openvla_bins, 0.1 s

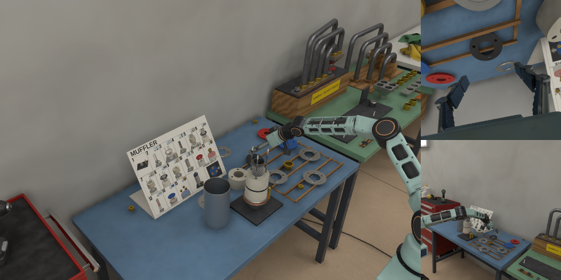R 232 32 1791, -48 32 82, -72 39 -58, 110. Base. Camera 1144, 0 -82 -57

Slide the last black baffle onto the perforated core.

128 128 129 128 128 128 203 128 128 128
